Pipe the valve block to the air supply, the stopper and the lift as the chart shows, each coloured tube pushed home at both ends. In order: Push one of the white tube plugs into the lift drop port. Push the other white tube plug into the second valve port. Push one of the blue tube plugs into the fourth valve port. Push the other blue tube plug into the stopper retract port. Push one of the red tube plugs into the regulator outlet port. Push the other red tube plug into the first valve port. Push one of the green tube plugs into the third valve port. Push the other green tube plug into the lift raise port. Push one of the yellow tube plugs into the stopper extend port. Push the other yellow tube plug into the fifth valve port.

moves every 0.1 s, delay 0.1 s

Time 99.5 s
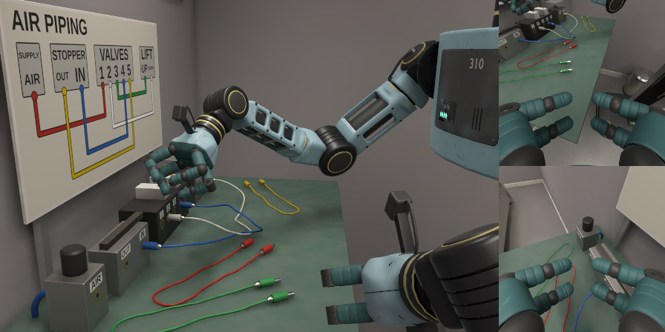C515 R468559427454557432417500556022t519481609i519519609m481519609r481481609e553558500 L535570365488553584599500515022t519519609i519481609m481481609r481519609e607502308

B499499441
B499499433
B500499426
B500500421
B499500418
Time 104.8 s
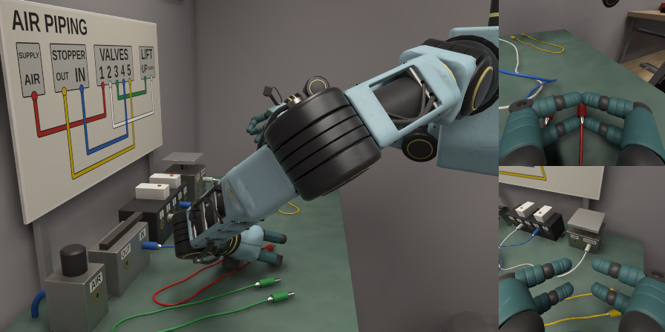C515 R504559536420557482477500597022t519481609i519519609m481519609r481481609e617558531 L512592446554541573580500440000t519506610i519493610m481490610r481510610e522525358

Lt500495499i500506499
Lt500498498i500503497m500502498r500498498
Lt500496496i500506494m500506497r500494497
Lt500493494i500511491m500510494r500490494
Lt500491492i500514488m500514490r500486490
Lt500491492i500515487m500514488r500485488
Le503507499
Li500514488e506513498
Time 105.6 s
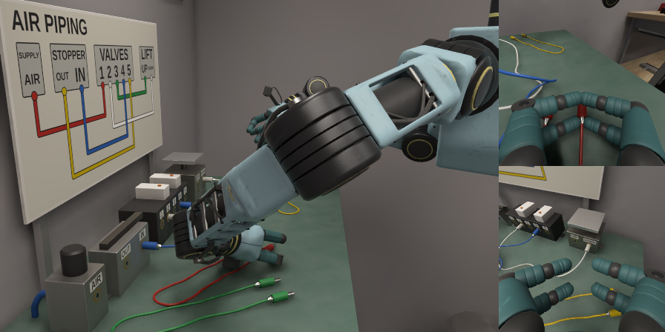C515 R504559536420557482477500597022t519481609i519519609m481519609r481481609e617558531 L512592446554541573580500440000t519504609i519494610m481490610r481510610e523525358

Le509517496
Le511520496
L501499500e515527496
Le520533496
L501500500500500500500e525539497
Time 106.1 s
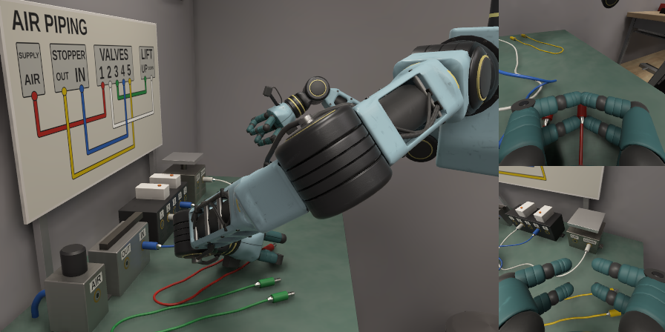C515 R504559536420557482477500597022t519481609i519519609m481519609r481481609e617558531 L513592446555540573580500440000t519504609i519494610m481490610r481510610e527533356

Le528544501
Le531548506
Le533551511
Le534552518
L501499500e534552524
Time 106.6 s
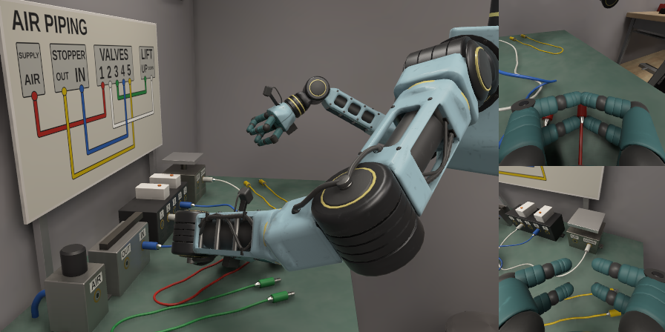C515 R504559536420557482477500597022t519481609i519519609m481519609r481481609e617558531 L512592446555540573580500440000t519504609i519494610m481490610r481510610e539550357

L501493500499498500500e528540521
L501485501499497500500e520523512
L499472499500493500500
L497461496500489500500
L492455489501481500500
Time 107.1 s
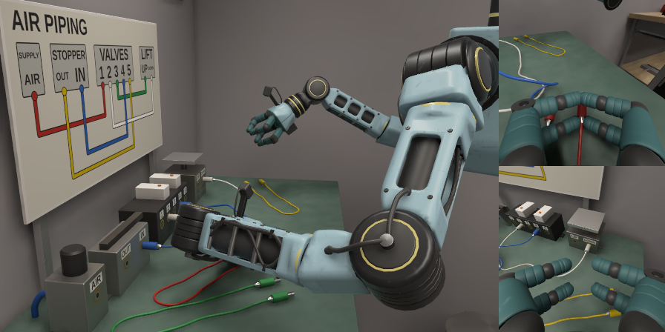C515 R504559536420557482477500597022t519481609i519519609m481519609r481481609e617558531 L512588446551541575583500444000t519504609i519494610m481490610r481510610e548559361

L486454480502474500500
L480459471503468499500
L476466464504464499500
L473474459504463499500
L471479457504462500500
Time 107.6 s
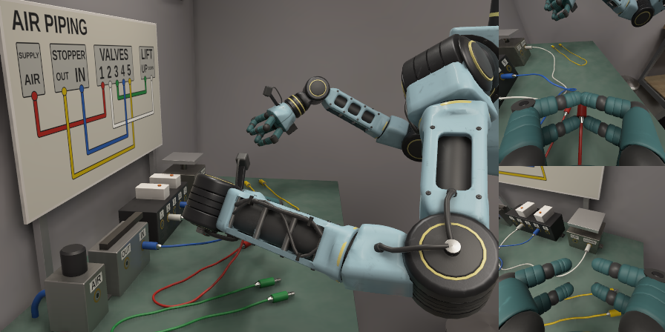C515 R504559536420557482477500597022t519481609i519519609m481519609r481481609e617558531 L504572437521539590597500477000t519504609i519494610m481490610r481510610e563558354

L471484455504462500500
L470487455503461501500
L471491454503461501500
L471494453502461501500e540506512
L471497453501461500500e536506514
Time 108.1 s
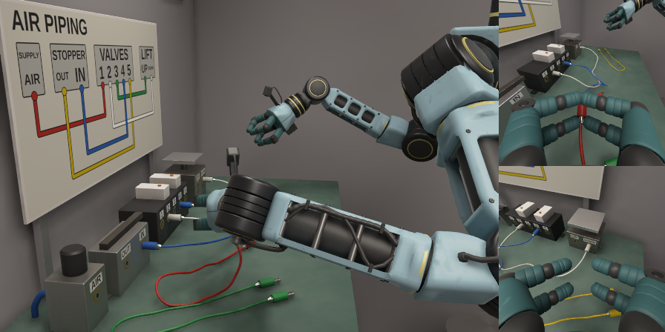C515 R504559536420557482477500597022t519481609i519519609m481519609r481481609e617558531 L492567420475536590596500527000t519504609i519494610m481490610r481510610e581559355

L471500453500461500500
L471504453499461499500
L471507452498461499500
L472510452498461499500
L472511453498461499500
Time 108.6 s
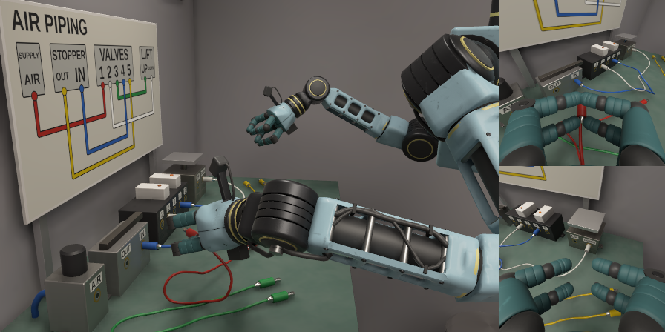C515 R504559536420557482477500597022t519481609i519519609m481519609r481481609e617558531 L479568401435537567572499570000t519504609i519494610m481490610r481510610e591561359

L473514456498462499500
L473516459498463499500
L475521466499467499500
L477524474499471499500
L481525484500477499500
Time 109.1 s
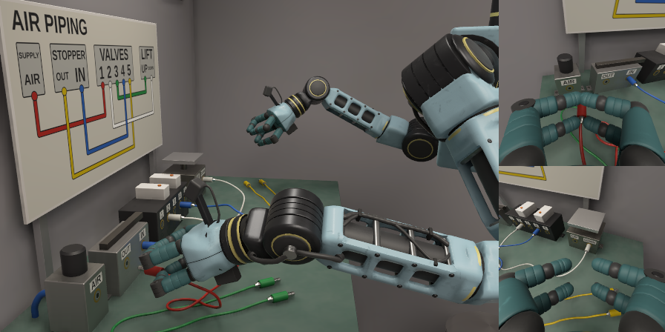C515 R504559536420557482477500597022t519481609i519519609m481519609r481481609e617558531 L468575384413540529532500595000t519504609i519494610m481490610r481510610e591567368

L485524492500483499500
L490518498500489500500
L494512501
hold
hold
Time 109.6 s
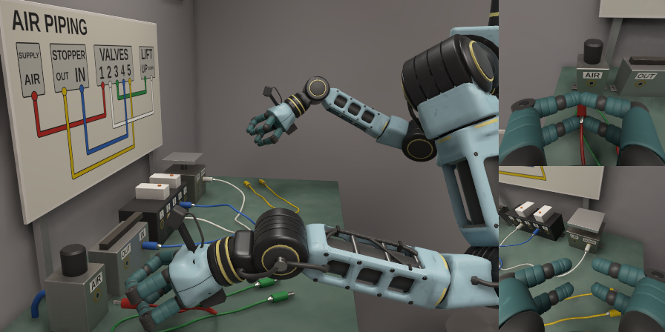C515 R504559536420557482477500597022t519481609i519519609m481519609r481481609e617558531 L463582381409541513514500599000t519504609i519494610m481490610r481510610e588573378

hold
L501500500
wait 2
L496499506t500490492i500516486m500516486r500484486
L491498512t500488489i500520481m500520481r500480481
L488498517t500487488i500520480m500521480r500480480
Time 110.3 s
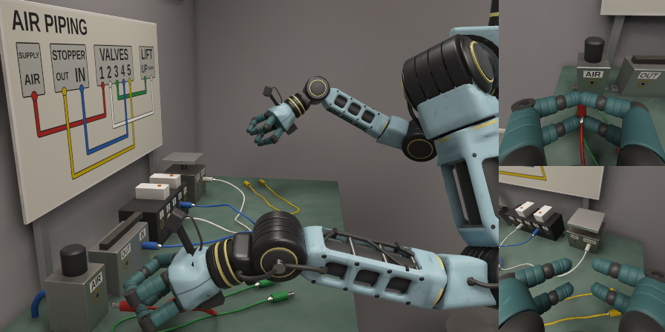C515 R504559536420557482477500597022t519481609i519519609m481519609r481481609e617558531 L462583381409541512513500599000t519504609i519494610m481490610r481510610e587574379

L488497517500501500500r500479480
L490498512
L492498507
L493499503
L494499502
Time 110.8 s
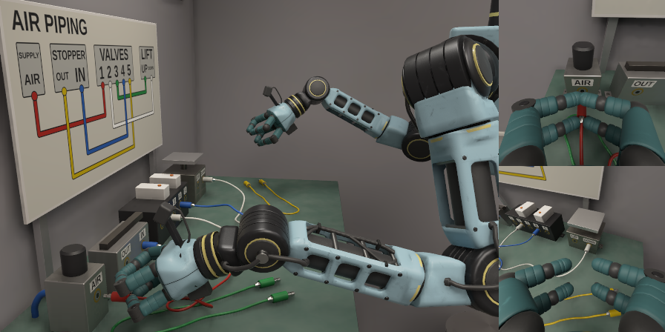C515 R504559536420557482477500597022t519481609i519519609m481519609r481481609e617558531 L457582386410541513514500599000t519503609i519494610m481490610r481509610e582576381

L494499501
L494499501
L495499501
L495500501
L494500501
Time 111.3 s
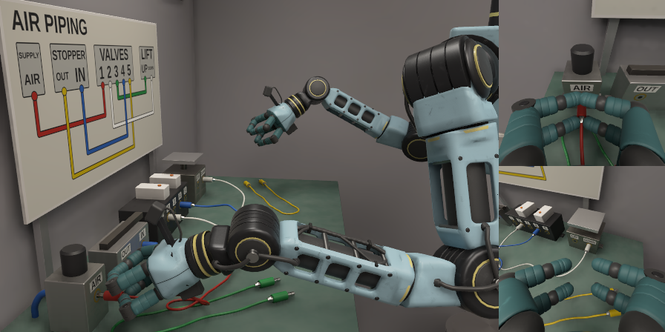C515 R504559536420557482477500597022t519481609i519519609m481519609r481481609e617558531 L455583387410541513514500599000t519503609i519494610m481490610r481509610e579576382

L493500502
L491501502
L491501502
L490501502
L489501502
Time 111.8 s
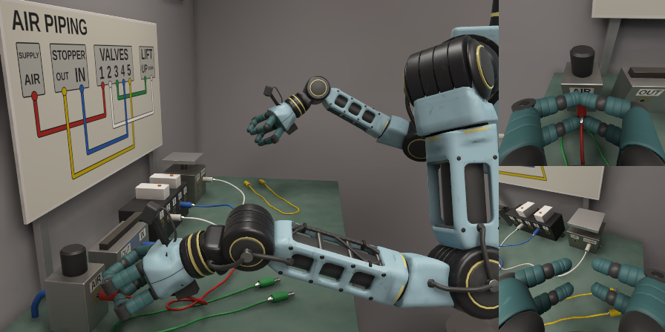C515 R505559536420557482477500597022t519481609i519519609m481519609r481481609e617558531 L453583387410541513514500599000t519503609i519494610m481490610r481509610e577576382

L489502502
hold
L497500501
L501499500
L504499500
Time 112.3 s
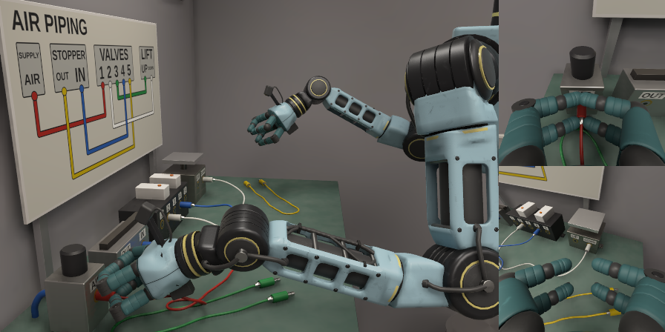C515 R505559536420557482477500597022t519481609i519519609m481519609r481481609e617558531 L452583387410541513514500599000t519503609i519494610m481490610r481509610e576577382

L505499500
hold
hold
hold
L502499500t500488489r500480480
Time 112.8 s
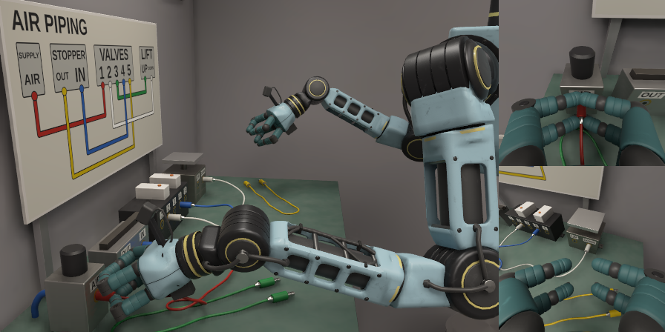C515 R504559536420557482477500597022t519481609i519519609m481519609r481481609e617558531 L452583387409540513514500599000t519503609i519494610m481490611r481509611e577576382

L500499501t500494493i500513486m500515485r500486486
L499499501t500506498i500499495m500502494r500499494
Lt500511500i500488499m500492498r500509498
Lt500514502i500487501m500490499r500511499
L503497500i500489502m500490501
L511490499500503500500t500506501m500495501r500505501
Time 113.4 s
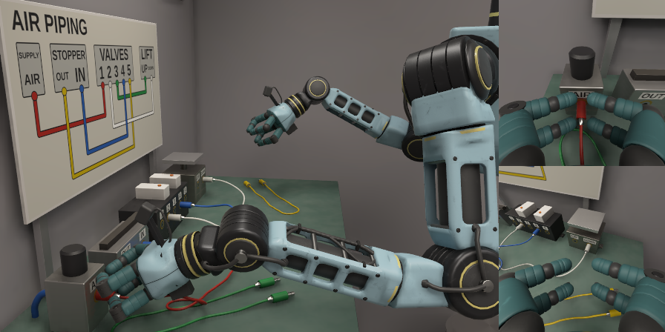C515 R504559536420557482477500597022t519481609i519519609m481519609r481481609e617558531 L451583387410541513514500599014t519516609i519485609m481483609r481517609e576577382

L522481500500508500500m500499500
L531475506499516499500e521482460
L537472515499523498500e521474450
L539477526499530496500
L538482535498535495500
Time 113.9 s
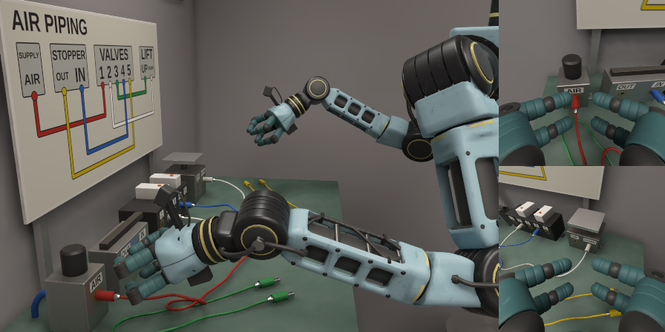C515 R504559536420557482477500597022t519481609i519519609m481519609r481481609e617558531 L462575391414542530533501594022t519519609i519481609m481481609r481519609e583570370

L537489542498538495500
L535493545497539495500
L535497547497540496500
L534499547498540497500
L535501547499541498500
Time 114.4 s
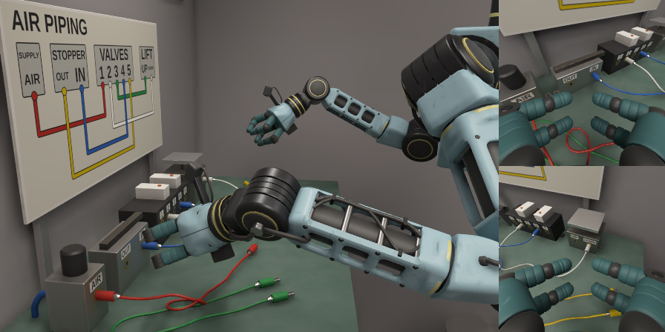C515 R504559536420557482477500597022t519481609i519519609m481519609r481481609e617558531 L475573408441549564573501568022t519519609i519481609m481481609r481519609e581561357

L535502546500540499500
L536504545502540500500
L536505544503540500500
L536507543505540501500
L535508542506540501500
